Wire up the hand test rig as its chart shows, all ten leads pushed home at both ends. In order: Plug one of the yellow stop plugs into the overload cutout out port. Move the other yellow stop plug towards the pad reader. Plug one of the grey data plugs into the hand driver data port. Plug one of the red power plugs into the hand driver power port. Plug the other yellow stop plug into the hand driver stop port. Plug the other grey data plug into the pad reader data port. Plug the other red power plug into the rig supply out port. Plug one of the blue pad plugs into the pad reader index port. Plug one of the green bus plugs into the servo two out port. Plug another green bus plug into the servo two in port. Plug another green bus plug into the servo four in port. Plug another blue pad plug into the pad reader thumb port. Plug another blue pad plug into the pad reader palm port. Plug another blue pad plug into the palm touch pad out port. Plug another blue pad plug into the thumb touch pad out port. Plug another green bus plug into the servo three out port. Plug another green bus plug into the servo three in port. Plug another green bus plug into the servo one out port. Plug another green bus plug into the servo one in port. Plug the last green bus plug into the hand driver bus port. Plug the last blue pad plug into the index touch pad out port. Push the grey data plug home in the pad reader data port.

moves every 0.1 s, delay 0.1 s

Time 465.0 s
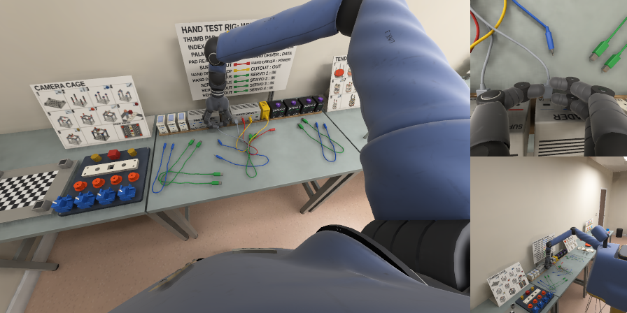C553 R479646413490599492403488478008t500482658i515510660m485515660e582522382 E488552

R499498499507501504500
R500499500507501504500
R500499499506501503500
R499499499506501503500
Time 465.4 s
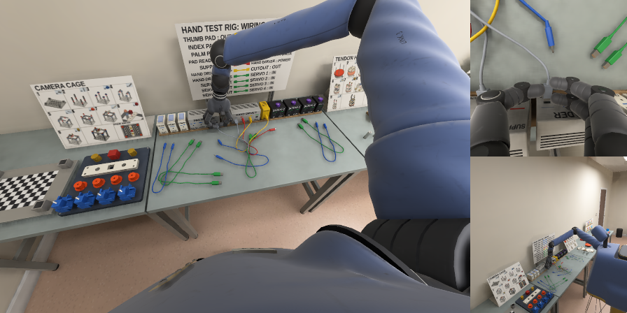C553 R479645413484599503404485478008t500482658i515510660m485515660e590522381 E488552

R499499499506501503500
R499499499505501503500
R499498499503500502500
hold
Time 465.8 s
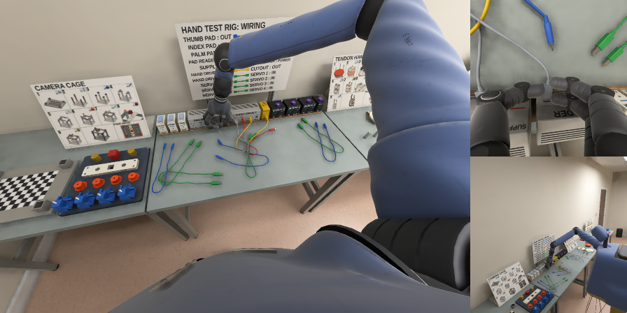C553 R479646413480597511404483478008t500482658i515510660m485515660e594523380 E488552

hold
hold
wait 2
R499499499m500496498
R498500500
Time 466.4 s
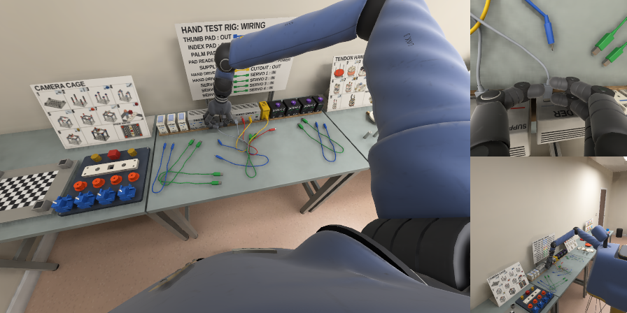C553 R479645413480597511404483477008t500482658i515510660m485515660e595523380 E488552

hold
R499499500t500505498
hold
R499498500
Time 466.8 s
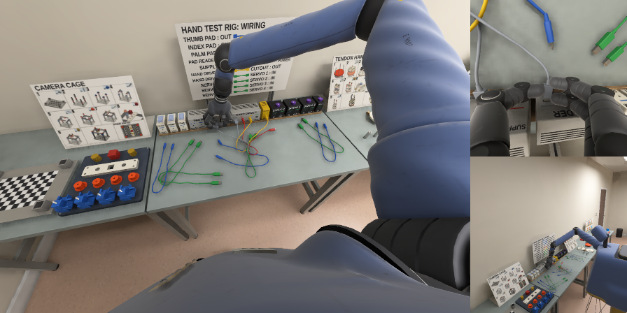C553 R479646414480597511404483477008t500482659i515510660m485515660e595524380 E488552

R499499500
R499499500e497499500
hold
R500498500
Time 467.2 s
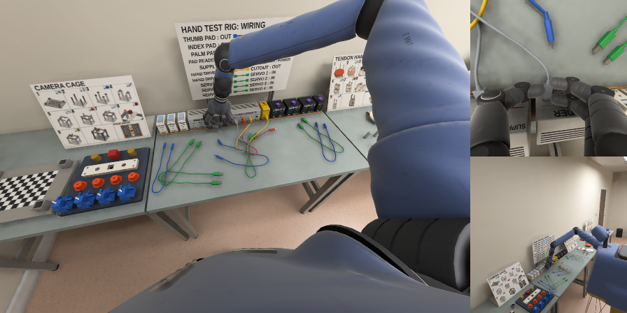C553 R478645414480597511404483477008t500482659i515510660m485515660e594523380 E488552

R500498501
R499499501
R499499499
hold
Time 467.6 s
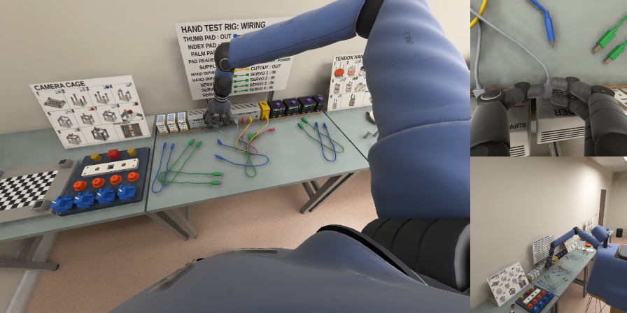C553 R479645415480597511404483477008t500482659i515510660m485515660e594522380 E488552

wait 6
R499499499
R499499500
hold
R498499501
hold
hold
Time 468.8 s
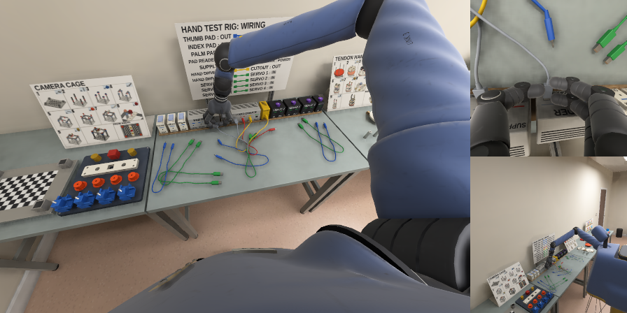C553 R478645415480597511404483477008t500482659i515510660m485515660e594522380 E488552

hold
R498498501
R498499502
R499499502
R499498502
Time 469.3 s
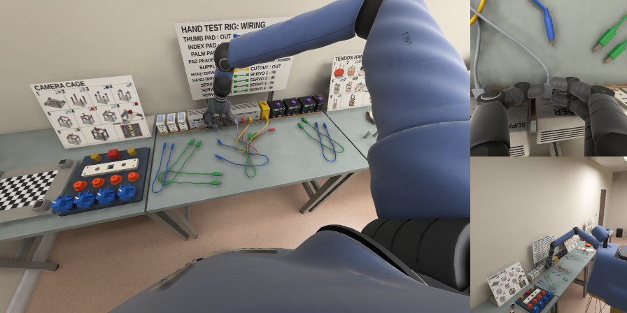C553 R478646415480597511404483477008t500482659i515510660m485515660e593523380 E488552

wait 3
Rt500506497i500495498m500495497
Rt500509495i500493497m500492496
R499498502
Rt500510495i500492497m500491496
R498498503
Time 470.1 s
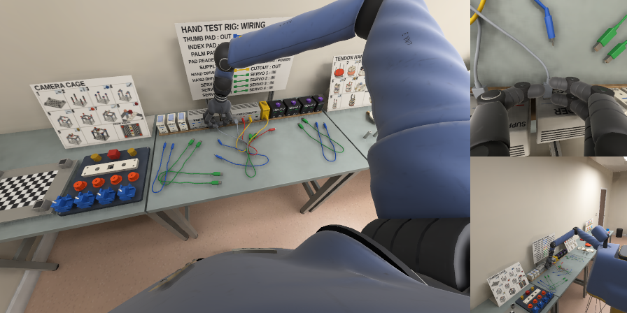C553 R478645416480597511404483477007t500482659i515510660m485515660e594523380 E488552

hold
R498498504
hold
hold
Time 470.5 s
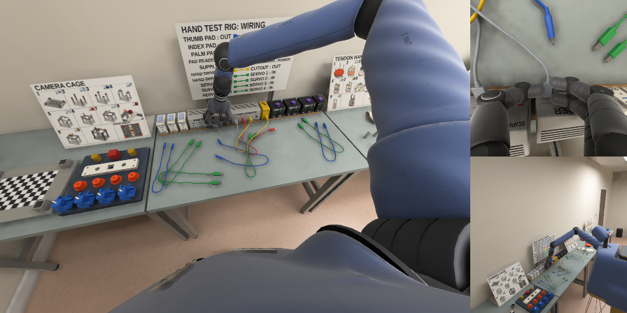C553 R478645416480597511404483477007t500482659i515509661m485514660e593523381 E488552

R499499503
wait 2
R499499500t500505497i500496498m500496498
R500498497t500501500i500499500m500499500
R500499496t500498500i500502500m500502500
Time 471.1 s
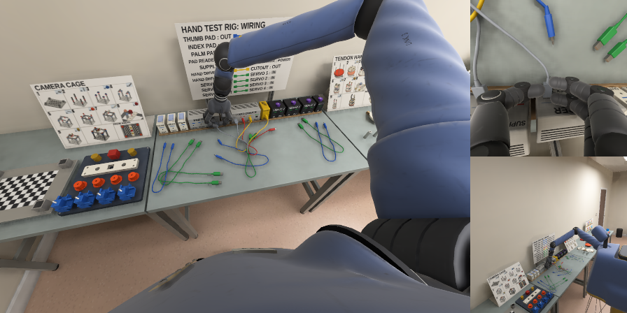C553 R478645416480597511404483477007t500482659i515509661m485514661e593523380 E488552

R500499496500500499500t500497500i500503500m500504500
R499499497500500498500t500495500i500505500m500506500
R499500498499499497500t500493500i500512500m500509501
R499502498497499495500t500493499i500512499m500507500
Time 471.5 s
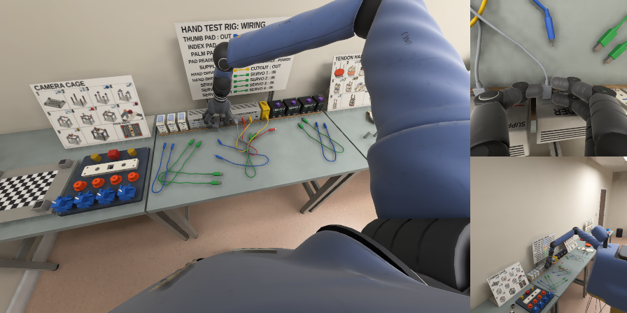C553 R478646415482598510404485477018t500477659i515515661m485520660e592522380 E488552

R499502498497498493500t500497499m500504500
R499502499497498493500
R499502499497498493500t500501500i500501500
R500502498497498493500
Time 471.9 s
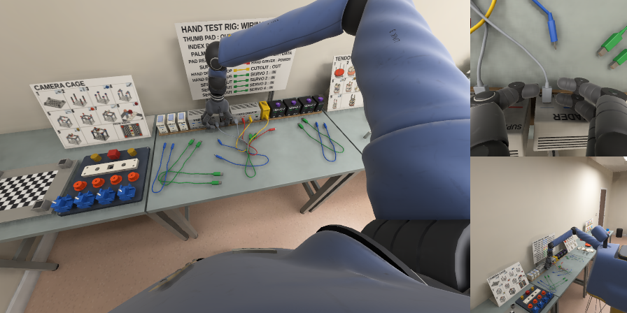C553 R479647415490599506403492475027t500474658i515524660m485523660e585521382 E488552

R499501498497498493500
R500501498497499494500
R499500498498499496500
hold
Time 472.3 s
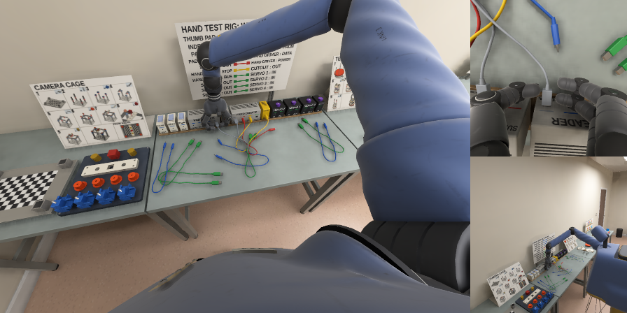C553 R479648414499600501404499473027t500475658i515524660m485523660e576520383 E488552

R499498499500500499500
Rt500504500i500496500m500495500
R499499499t500505500i500495500
Rt500505500i500495500m500495500
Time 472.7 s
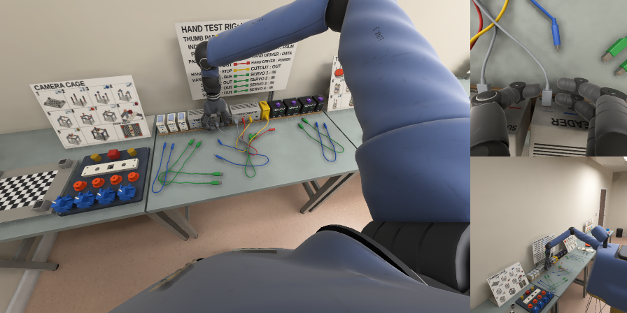C553 R479648414500600501404501473022t500477658i515522660m485521660e574519383 E488552

Rt500503500i500495500m500495500
Rt500498500i500495500m500495500
Ri500495500m500495500
Ri500495500m500500499
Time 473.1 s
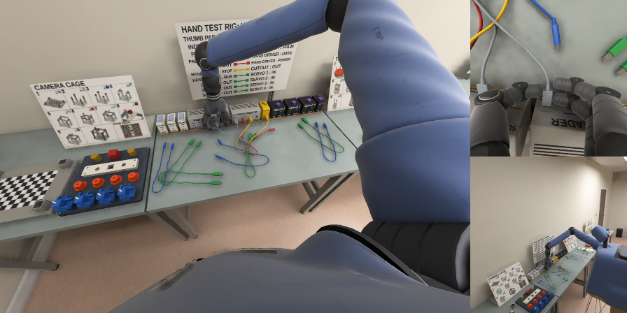C553 R479648414500600501404501473015t500478659i515516660m485516661e574519383 E488552

Ri500495500
Ri500495500
Ri500495500
Rt500505499i500499499m500498499
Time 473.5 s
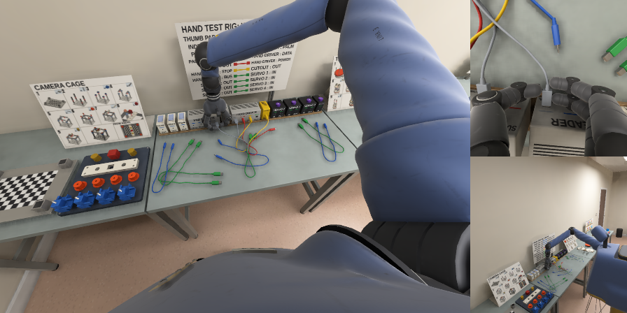C553 R479648414500600501404501473014t500477658i515510660m485517660e574519383 E488552

Rt500510496i500495496m500493497
Rt500512495i500494496m500491497
Ri500493496
Rt500510496m500491497
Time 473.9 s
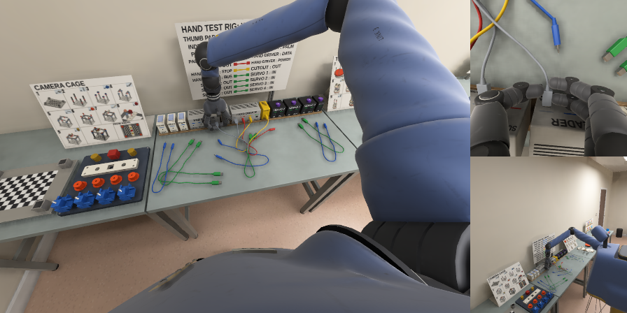C553 R479648414500600501404501473009t500481658i515509659m485515660e574519383 E488552

Rt500510495i500492496m500491496
R499499500t500511495
R499499501i500491496m500490496
R499499501t500512494m500489495
